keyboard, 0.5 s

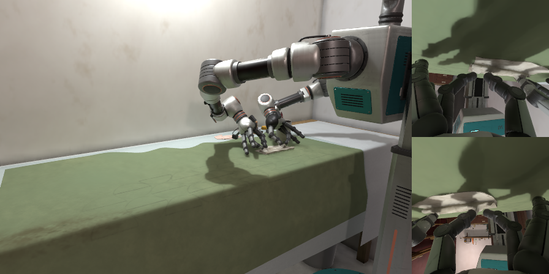R 355 350 1273, 24 67 -70, 94 0 33, 12, tips 0 -17 144, 23 94 136, 0 13 145, -23 94 136. L 248 351 1208, 56 67 -49, 65 0 76, 12, tips 0 15 144, 23 -94 136, 0 -14 145, -23 -94 136. Base. Camera 382, 0 25 97, 100 -1 0

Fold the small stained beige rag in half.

R> a4 r9 w13 z11 L> a11 r9 w10 z12 index 0 -5 -5 ring 0 -1 -1
